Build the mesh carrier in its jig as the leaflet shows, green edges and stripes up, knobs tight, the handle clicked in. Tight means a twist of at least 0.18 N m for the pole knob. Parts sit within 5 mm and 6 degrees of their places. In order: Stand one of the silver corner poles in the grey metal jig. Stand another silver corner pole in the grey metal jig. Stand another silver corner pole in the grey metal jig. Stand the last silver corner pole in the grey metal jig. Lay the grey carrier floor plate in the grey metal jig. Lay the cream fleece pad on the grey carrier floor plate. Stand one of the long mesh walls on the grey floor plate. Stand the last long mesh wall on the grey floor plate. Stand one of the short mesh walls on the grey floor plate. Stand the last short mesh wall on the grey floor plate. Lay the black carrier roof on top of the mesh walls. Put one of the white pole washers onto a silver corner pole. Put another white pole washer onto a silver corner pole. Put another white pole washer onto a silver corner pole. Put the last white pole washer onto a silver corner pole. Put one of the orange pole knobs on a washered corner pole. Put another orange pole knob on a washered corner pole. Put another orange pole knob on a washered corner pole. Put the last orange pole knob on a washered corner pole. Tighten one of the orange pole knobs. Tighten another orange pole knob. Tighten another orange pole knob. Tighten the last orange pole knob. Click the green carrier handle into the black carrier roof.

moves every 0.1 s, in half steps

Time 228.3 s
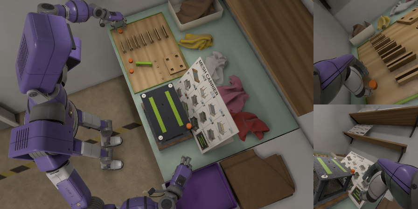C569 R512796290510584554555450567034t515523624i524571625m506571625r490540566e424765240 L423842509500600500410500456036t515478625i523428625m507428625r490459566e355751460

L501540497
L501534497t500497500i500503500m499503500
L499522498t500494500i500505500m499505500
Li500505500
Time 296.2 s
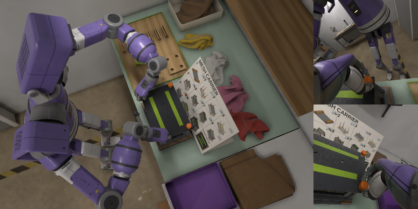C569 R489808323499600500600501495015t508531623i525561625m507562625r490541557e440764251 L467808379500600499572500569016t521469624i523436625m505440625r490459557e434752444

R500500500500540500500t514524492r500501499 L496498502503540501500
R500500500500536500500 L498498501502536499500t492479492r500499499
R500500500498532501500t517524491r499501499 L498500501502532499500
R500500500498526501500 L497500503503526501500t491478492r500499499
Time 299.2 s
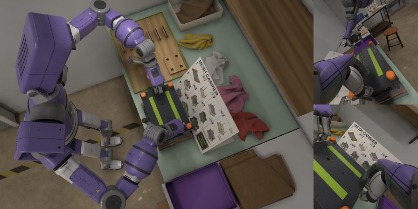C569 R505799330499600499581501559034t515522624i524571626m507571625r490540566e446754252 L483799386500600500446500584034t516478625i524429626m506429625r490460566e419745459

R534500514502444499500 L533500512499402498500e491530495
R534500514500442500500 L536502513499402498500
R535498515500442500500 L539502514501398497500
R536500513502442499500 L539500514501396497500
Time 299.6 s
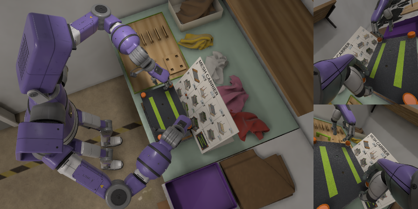C569 R513799333499600499549501587034t515522624i524571626m507571625r490540566e452752258 L491800389500600500404500526034t516478625i524429626m506429625r490460566e421752455

R538502512502440499500 L538502512502396499500
R538504512499440498500 L536502513502396499500e560530433
R536504513499442498500 L536504513502400499500e562520427
R529504511500452500500 L529504511502418499500e552516434
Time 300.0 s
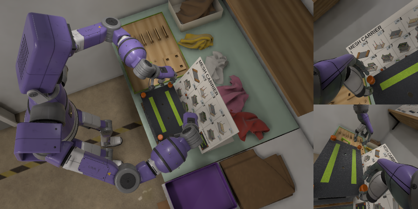C569 R521800336499600500506500600034t515522624i524571626m507571625r490540566e460750274 L499800392500600499413500452034t516478625i524429626m506429625r490460566e432759442

R521506508500464500500 L520506507502438499500
R511502504499480498500 L511504504502464499500
hold
L500500500503498501500
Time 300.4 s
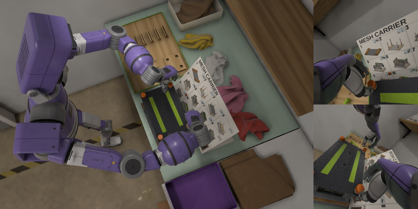C569 R523800337499600500489500599034t515522624i524571626m507571625r490540566e464747284 L502801393501600499431500428034t516478625i524429626m506429625r490460566e437762434

hold
hold
R502516499 L500512500
R502528499 L501524497
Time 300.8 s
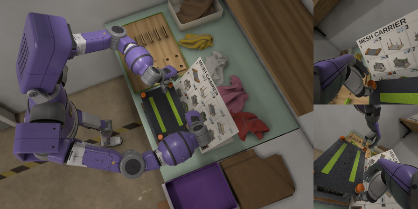C569 R524802337500600500489500599034t515522624i524571626m507571625r490540566e464748284 L502802393501600500431501428034t516478625i524429626m506429625r490460566e437762434

R500532500 L501528497
R500524500t500502500i500497500m500498500 L499524498t499496500i500503500m500503500
R500516500t500504500i500495500m500496500 L499514498t499494500i500505500m500505500
R500508500i500495500 L500508500i500506500m500505500
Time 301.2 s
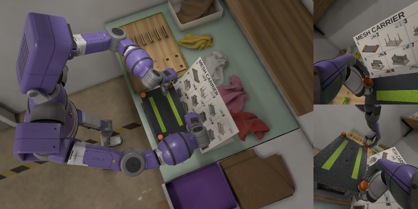C569 R524807337500600500489500599031t515523624i524569626m507569625r490540566e463750286 L502807393500600500431500428029t515475625i524432626m506431625r490460566e436764433

Rt500503501i500494500m500496501 Lt500494500i500506500m500505500
R499502498t500503501i500494500m500496501 L498504501t500495500i500506500m500505500
Rt500504500i500494500m500495500 L500502500t500499500i500506500m500505500
R502500499499506498500t500506500i500499500m500494500 L500500500501506502500t501495498i499503499m500502499
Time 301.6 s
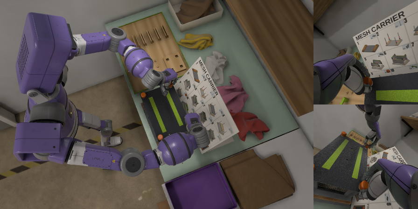C569 R523808337500600500489500599022t515526625i524563626m507564626r490540566e463750286 L502807393501600500431501428021t515472625i524437626m506436626r490460566e436764433

R502500499499536498500t500501499m500494499 L500500500501538502500t501485496i499505498m500504498r500500498
R501500497500570500500t500503499i500496499m500499499e472518414 L500500500500574500500t502476492i498508496m499507496r500500497e468474562
R497500499500586500500t501511497i499491498m499495497r500500499 L498500501500592500500t502476491i498511496m499509496
R497498499502584499500t502519494i498487496m499491495r500500497 L498500501498598501500t502477492i498512496m499511496r500500497
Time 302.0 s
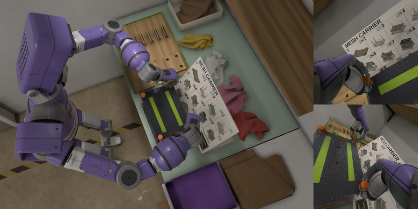C569 R524807337500600498532502595020t514528624i524562626m507563626r490540566e459753272 L502807393500600501406500466018t516469624i524437625m506436625r490460563e431760443

R500498500502582499500t503523492i497486495m499488494 L500498500498602501500t501478492m500511496r500500497
R500498500502584499500m499488495r500500497e483512475 L500498500498602501500e472452547
R500498500502588499500t504522493r500500497 L500500500498598501500t500478492r500500497e490446533
R500498500502596499500 L501498502497592499500
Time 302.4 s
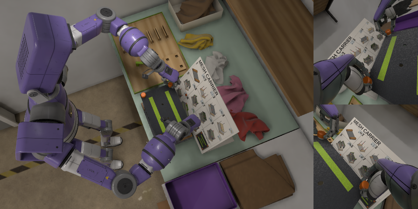C569 R523807337499600500582501557017t514530624i524561626m506562625r490540562e455755266 L501807393499600502408499539017t516469624i524438625m506436625r490460560e425750453

R503498501499600498500r500500497 L503498501497586499500r500499497
R503498501499604498500 L503498501498582501500
R501498502500606500500m500490496r500501497 L503498501498582501500
R500498500498604501500 L502498499498590501500t499478492r500499498
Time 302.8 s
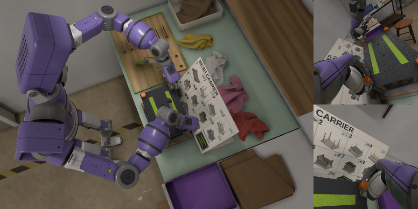C569 R524807337500600501600500494017t514529624i524561626m505561625r490540559e456761277 L502807393500600501442499582017t516469624i524438625m506436625r490459558e429747451

R501498502498606501500e519504601 L502498499498600501500
R501498502497606499500r500501498 L502498499498604501500
R501498502498608501500 L502498499500608500500r500499499
R500498500498596501500 L501498497501596502500
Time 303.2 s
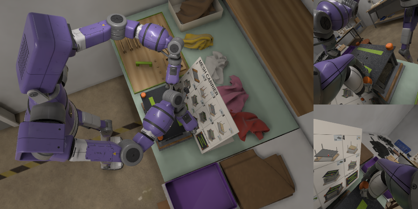C569 R524807337500600501558501418017t514529624i524561626m506562625r490542556e459761300 L502807393501600500523500597017t516469624i524438625m506436625r490458556e442749437

R498500501498586501500r500501499e509452603 L501498497501586502500e563474409
R496498502498570501500t503516496i499491497m500493497r500501500e511436587 L501498497503572501500t499484495i499508498m500508497
R496498502498544501500t501505499i500497499m500498499 L501498497503546501500t500495499i500502499m500502499
R500498500500514500500t500499500i500501500m500501500r500499501 L500498496503514501500t500501500i500499500m500499500
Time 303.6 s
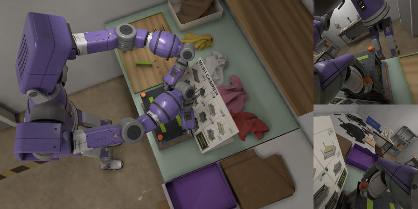C569 R524807337500600500510500400018t513529624i524561626m506562625r490543556e460751318 L502807393500600499568501573018t516470624i524438625m506436625r490457555e452745421

R502498499500474500500t500499500i499502500m500501500r500499500e511506454 L501500497502474499500t500501500i500498500
R500500500500444500500t500498500i499502500m500502500 L501500497502444499500t500501500i499498500m500498500
R497502499500428500500t500498500i500502500m500502500e509518400 L500500500500428500500t499502500i499498500m500497500
R497502499501410502500t500496500i500504500m500504500 L501500502500412500500t500503500i500497500
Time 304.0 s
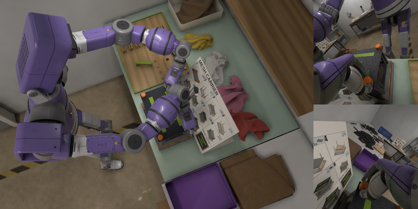C569 R524807337501600500542500409023t514526624i524564626m506565626r490542556e462754304 L502807392500600501539500592024t516473625i524435625m506434625r490457555e446747432

R497502499499396503500 L499500503500398500500t500502499e429502592
R497502499501392502500t500498500i500504500m500503500r500500502 L498500501499394498500i500499500
R500498500503396501500t501501500r500499505 L498498501499398498500i500499500r500502504
R499500498500394500500t501502500r500499506 L498502501499404498500t499500500r500503506
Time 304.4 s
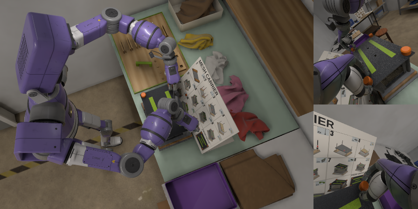C569 R524808337500600500590500456030t514523624i524568626m506568626r490542557e461754281 L502807393499600502474498597027t516474624i524433625m506432625r490457555e432747449

R500500500500394500500m501500500r500499506 L500500500499412498500r500502508
R500500500503398501500t501501500r500499505 L499500498497420499500
R501498497503400501500e490472448 L500498500499422498500r500500505
R501498497503406501500r500500502 L500500500499418498500
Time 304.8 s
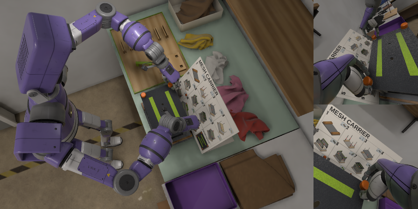C569 R523808337499600499591501541028t515525624i524569626m507568626r490540565e457750266 L502807393499600501417499555028t515474624i524432625m506432625r490460564e426745454

R504498498503416501500 L502502499499412498500
R506498498502420499500 L502500499499406498500
R504498500502424499500 L502500499502406499500
R504498500502424499500 L502500499502404499500
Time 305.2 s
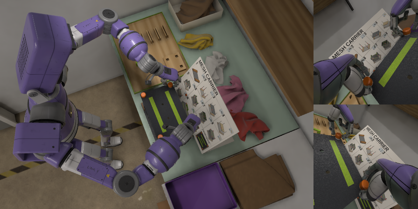C569 R523808336500600499551501586028t515525624i524569626m507568626r490540566e459747267 L502807393500600500400500491028t515474624i524432625m506432625r490460566e429753449

R502500499502418499500 L500500500502404499500
R502500499500412500500i500498500m500499500 L500500500500404500500t500501500i500501500e546530430
R499498503500430500500t500505500i500493500m500494500 L499500498501428502500t500496500i500505500m500505500
R500496504502462499500 L500500500503460501500
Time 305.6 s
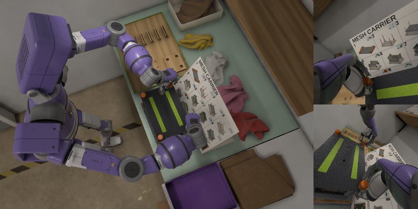C569 R524807336500600500500500600028t515525624i524568626m507568626r490540566e463748281 L502807392501600499423500436028t515475624i524433625m506432625r490460566e437759436

R498500501500486500500t500505500i500493500m500494500 Li500505500m500505500
Rt500499500i500498499m500494500 Lt500502500i500505500m501500500
Rt501507498i499495498m500497498 L498500501501500502500i500505500
Rt501516495i498492497m499494497r500500498 Li500506500
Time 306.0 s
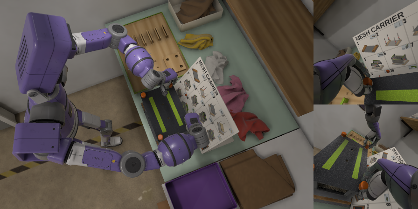C569 R523807337500600500489500599020t515527625i524562626m507561626r490540566e464748284 L502807393500600500430501428022t515474624i524439626m507435625r490460566e438760435

Rt502525491i498489496m499492495r500500497 Lt501494499i499502499m499503499
R500500500500502500500t502524492m499491496 L500500500500502500500t501488498i498504498m499506498r500500497
R502500499498530501500i498488496m500490495r500500497 L500500500500530500500
R502500499498568501500r500500497 L500500500500568500500t501489498i499506498m500505498r500500497
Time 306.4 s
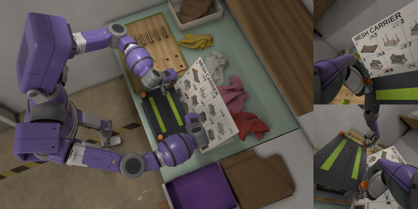C569 R524807337500600500498500600017t514530624i524562625m506562625r490540562e463748281 L502807393500600500425500434019t515472624i523439625m506437625r490460564e437759436

R499500498500586500500e475496411 L500500500500590500500t500488497i499508498m500507498r500500497e459466568
R497500499502584499500m499490496r500500497 L498500501500596500500t500485496i499509497m500508497
R498500501502578499500 L498500501498596501500t500483495i498509497r500500497
R498500501502576499500e488498472 L500500500498598501500t500481494i498510496m500509496r500499497
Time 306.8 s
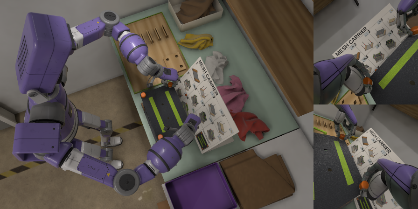C569 R523807337500600499556501583017t514530624i524562625m506562625r490540559e459746266 L502807392500600501400500498018t516472624i524440625m506438625r490460561e428752449

R498500501500576500500r500501498 L500502500498598501500t500478493i498511496m499510496e484454533
R500500500500582500500 L501500502498590501500r500499497
R503500501500588500500 L501500502498578501500i498510496r500499498
R503500501499592498500t504522493r500501499 L501500502498572501500m500510496r500499498
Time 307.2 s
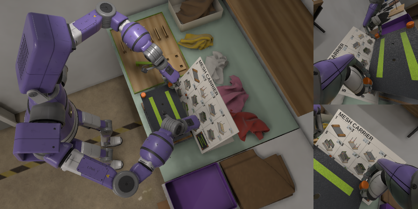C569 R523807337499600500593501536017t514530624i524562625m506562625r490541557e458749266 L502807392499600501420499560017t515471624i524441625m505438625r490459557e427744454

R503502501499598498500 L501500502498574501500
R502500499500602500500 L503500501498578501500
R500500500498598501500r500501499e519514583 L503498501497584499500
R501500502498600501500 L503498501497594499500
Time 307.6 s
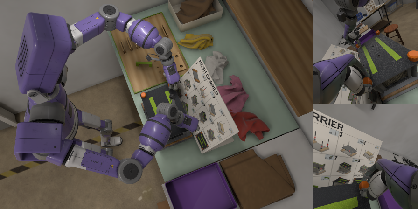C569 R524807337500600501593500465017t515530624i524562625m506562625r490542556e460754280 L501807393500600501466499594017t515471624i523441625m506438625r490458556e432745449

R501500502498604501500 L504500498500602500500
R500500500498608501500e510496618 L504500498500606500500e576496413
R500500500498596501500 L504498498500596500500t499479493r500499500
R499500503499584503500 L503498497501586502500
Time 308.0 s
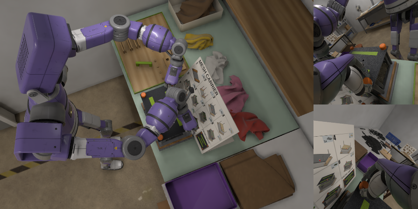C569 R524807337501600501543500410017t514529624i524562625m506562625r490543556e462754303 L502807393500600500539500592017t516471624i523440625m506438625r490458556e446746433

R498500501499572503500t502516495i499492497m500493497e498460601 L503498497501572502500t499485496i499507498m500507497e549482416
R498500501498546501500t501505499i500498499m500498499 L501500497501546502500t500496499i500502499m500502499
R500500500498514501500t500499500i500501500m500501500 L501500497500514500500t500501500i500499500m500499500r500501500
R501498502500474500500t500499500i500502500m500501500e510502458 L499502498500474500500t500501500i500499500m500499500
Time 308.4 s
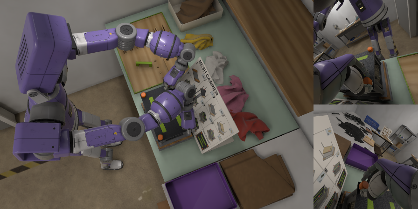C569 R524807337500600500510500401019t514528624i524563625m506563625r490543555e462748317 L502807393500600500568500574020t516472624i524439625m506437625r490457556e452744422

R500500500500442500500t501498500m500502500 L499502498500444500500t499502500i499498500m500498500
R499502498501426502500t501498500i500502500m500502500 L500500500500428500500t500502500i500498500m500498500
R497502499501412502500t500497500i500503500m500503500e504506394 L503500501500412500500t500503500i500497500m500497500e443502586
R497502499500400500500t500497500m500503500 L501500502500400500500i500498500
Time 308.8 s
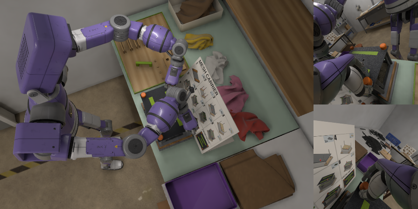C569 R524807337500600500559500419025t515526624i524565625m506565625r490543555e464751297 L502808393500600501522499598025t516475624i524436625m506434625r490458556e443745438

R497500499501396502500t500498500m500502500 L498498501499396498500t500501500
R497500499501398502500t500501500i500502500r500499503 L498500501499402498500t500499500
R500500500500400500500t500501500m500501500r500499505 L500500500499410498500e455478548
R500500500501400502500r500499505 L500500500499420498500
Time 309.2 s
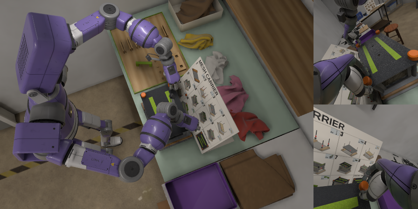C569 R524808337500600499598500482028t515525624i524568625m506567625r490542558e461749276 L502808393500600502451498587027t516475624i523435625m506433625r490458556e431743452

R500498500503400501500m501501500r500499506 L500500500497424499500
R500500500503404501500r500499505 L499502498497428499500e482508510
R501500497501408502500r500499505 L500500500500426500500
R504496498503420501500 L502500499500418500500
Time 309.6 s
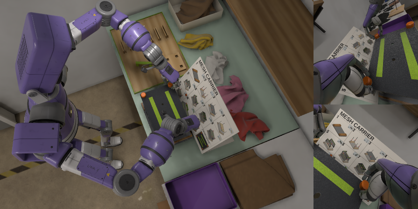C569 R523808337499600498585501552028t515525624i524568625m507568625r490541565e459745265 L501807393499600501412499548026t516475624i523435625m506433625r490458556e427743454

R504498498503426501500 L504500498499410498500
R504498498502430499500 L502498499501408497500
R504498500502430499500 L500498500502408499500i500497500r500501505e535530459
R502500499500424500500 L502500499502406499500t499500500m500499500
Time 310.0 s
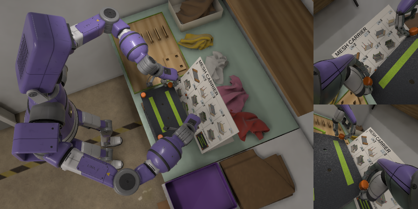C569 R523807336500600499546501589028t515525624i524568625m507568625r490540566e460745268 L501807393500600500402500482026t516475624i523435625m506433625r490458557e431750448

R503500501500416500500 L502502499502408499500r500502506
R501500502503414501500t500503500i500498500m500497500 L499502498501412502500t499497500i500503500m500503500r500501506e545528433
R499498503503444501500t500505500i500495500m500495500 L498502501501442502500t500495500i500505500m500505500
R499498503500472500500m500495500 L498500501503472501500t500495500
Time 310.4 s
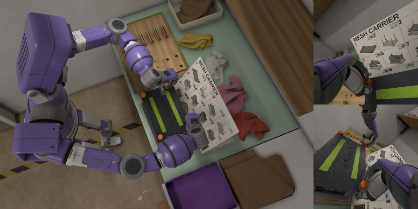C569 R524807337500600501493499600024t515527624i524566625m507566625r490540566e464746283 L502807392501600499428500430023t515473624i523435625m506434625r490460565e439755437

Rt500504500i500495500m500495500 Lt500498500i500505500m500505500
Rt500499500i499500500m500495500 Lt500501500i500505500m501500500
Rt500502500i499499500m500499500 Lt500495499i500502499m500502499
R500500500t501511497i499495498m499496498r500500499 Lt501485496i499504498m500505497r500499498
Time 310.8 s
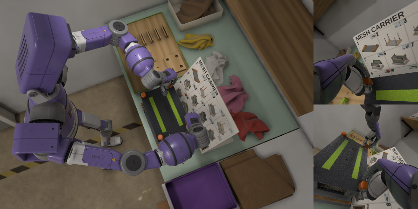C569 R523807337500600500489500599021t515527625i524564626m507562626r490540566e464746285 L502807393501600500431501428021t515473625i524438626m507436626r490460566e440755436

Rt502520494i499491497m499494496r500500497 L500502500t502477493i499507497m499509496r500500497
Rt502517495 Lt502483495i499507498m499507497
Rt502517495m500492497r500500497 Lm500508497r500500497
R502500499500512500500i499491498r500500497 L500500500500510500500m500508497r500500497
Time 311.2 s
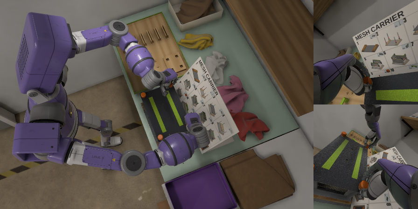C569 R523807337500600500489500599018t515530624i524563625m506562625r490540563e464746285 L502807393500600501430501428018t515470624i524438625m506436625r490460562e440756436

R502500499499546498500t502517495e486500436 L500500500500546500500
R499500498499576498500r500500497 L500500500498580501500r500500497
R497500499502582499500t502519494i498490497m500491496r500500497 L498500501498594501500t500484495i498508497
R498500501502578499500t502522492i498489496m499490495 L498500501500596500500t500480494i498510497m500510497r500499497e458464559
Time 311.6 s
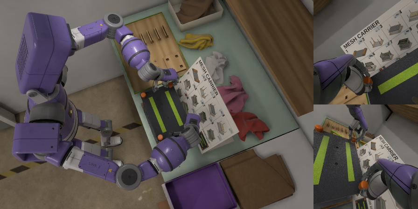C569 R524807336500600499534501594018t515530624i524563625m506562625r490541559e460745270 L502807392500600501405500469018t516470624i524438625m506437625r490460559e433752446

R500500500500576500500t503523492r500501497 L501500502500600500500t500478492i498511496m500511496
R500500500501572502500 L500500500498598501500r500499498
R498500501503572501500m500490496e494506492 L498500501498590501500r500499499
R501500502502576499500r500501499 L501500502498582501500r500499499
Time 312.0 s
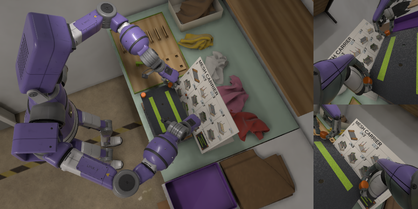C569 R523807337499600500579501562017t515530624i524563625m506562625r490541557e459743265 L501807392500600501408499540017t516470624i523438625m507437625r490458557e427744454

R503500501499586498500 L501500502498574501500
R503498501500596500500 L501500502498570501500
R501500502500602500500 L501500502498572501500
R501500502497602499500e519518575 L503500501498576501500
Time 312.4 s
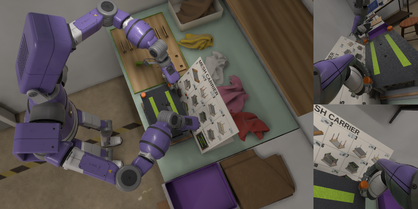C569 R524807337500600501600500498017t514530624i524563625m506562625r490542556e460748272 L502807393500600501442499582018t516470624i523438625m507437625r490458556e430742453

R500500500498600501500 L502500499498584501500
R502500499498600501500e516508593 L502500499500592500500
R502500499498602501500 L502500499500598500500
R501498502498602501500e507498612 L500500500500600500500
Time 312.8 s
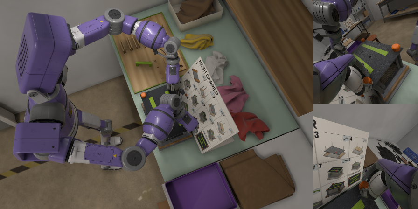C569 R524807337500600501572500430017t514530624i524562625m506562625r490542556e464751291 L502807393500600500506500600017t516470624i523438625m507437625r490458556e440745442

R501500502498592501500 L499500498501592502500
R503500501498580501500 L501500497503578501500
R500500500499572503500t504517495i498492498m500492497r500501500e494470603 L502500499503570501500t499483495i499508498m499508497r500499500
R497500499500548500500t502506499i499497499m500497499r500501500 L500500500503548501500t500494498i500503499m500503499r500499500
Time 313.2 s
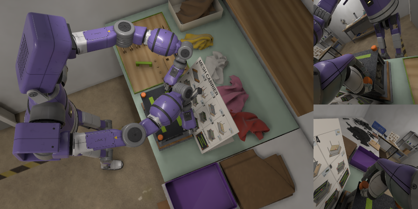C569 R524807337500600500524500403017t513530624i524562625m506562625r490542556e463747313 L502807393500600499557501582018t516470624i523438625m507437625r490458556e451744424

Rt500499500i500501500m500501500r500499500 Lt500501500i500499500m500499500r500501500
R500500500500480500500t500499500i500501500m500501500r500499500e508494468 L500502500502480499500t500501500i500499500m500499500r500501500e491496524
R500502500501446502500t501499500i500502500m500502500 L503502501502446499500t500501500i500498500m500498500
R497502499499430503500t501498500i500503500m500502500 L501502502502430499500t500501500i500497500m500497500
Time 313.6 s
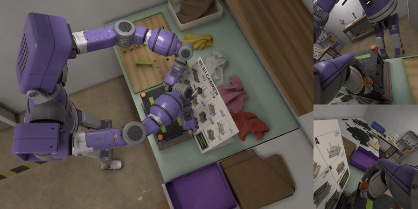C569 R525807337501600500522500403021t512527624i524563625m506564625r490542556e465746308 L502807393500600500558500581021t516472624i524437625m506436625r490458556e450744428

R496502500499416503500t501497500i500503500m500503500 L500502500500416500500t500502500i499497500m500497500
R497502499501404502500m500503500 L501500502500404500500t500502500i499497500e435500587
R497500499501400502500 L501498502500402500500i500498500m500498500r500501503
R499500498501398502500i500501500r500499504 L498500501499402498500t499501500r500501505
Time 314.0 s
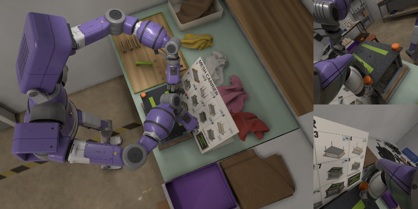C569 R524807337500600499583499445027t514524624i524566625m506568625r490542556e465746286 L502808393499600501488499599027t516474624i523433625m506432625r490458556e437744445

R500502500501400502500t501501500i500501500r500499505 L497500499499412498500r500501507
R500500500501398502500i500502500r500500507e484478418 L498500501499416498500r500501506e465476539
R500500500501398502500r500499506 L500498500499424498500r500501505
R500500500503402501500 L499498498499432498500i500499500
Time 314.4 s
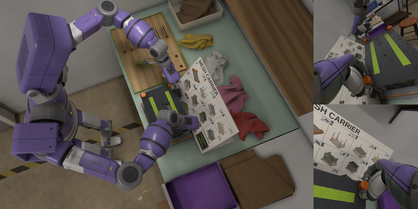C569 R523808337500600499599501516028t514525624i524568625m506568625r490541563e462742270 L502808393499600501432499574028t515475624i524432625m507431625r490460564e429740454

R501500497503410501500r500499503e491476465 L499500498497430499500e483518507
R503498497503420501500 L499500498497424499500
R504498498502428499500 L501500502500416500500
R504498500502432499500 L503498501502410499500
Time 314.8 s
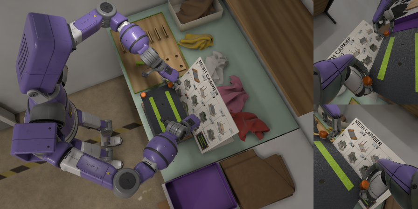C569 R523808337500600499571501571028t514525624i524568625m506568625r490540566e460738265 L501808393499600500404499527029t515475624i524432625m507431625r490460566e427745454

R504498500503432501500 L502500499502406499500
R503500501503432501500 L502500499502410499500
R503500501500426500500 L502502499502410499500
R502500499499416498500 L500502500500404500500e550520435
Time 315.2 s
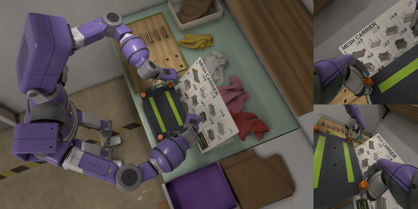C569 R524808337500600500526500597028t514525624i524568625m506568625r490540566e462744272 L502807393500600500409500459029t515475624i524431625m507431625r490460566e434753444

R500500500500426500500t501506500i500496500m500495500 L500502500503422501500t500495500i500504500m500505500
R499500503500454500500 L500500500503454501500
R498500501500482500500i500496500m500495500 L498502501501482502500t500495500i500504500m500505500
Rt500500499m500499500 Lt500501500i500504500m500501500
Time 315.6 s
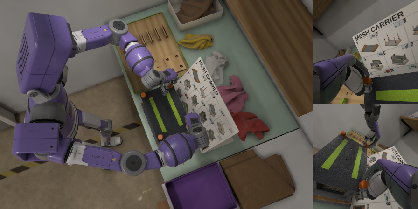C569 R524807337500600501490499599021t515529625i524566625m506564626r490540566e465745284 L502808393501600500430500428022t515472625i524435625m507435626r490460566e440755436

R500500500t500508498i499497499m500496498r500500499 Li500504500
Rt501517495i499493498m500492496r500500497 Li500505500
Rt502524492i498490497m500489495 Lt500496499i500501500m500502499
R502500499497516499500r500500497 L499500498500516500500t501488497i499503499m500506498r500499498
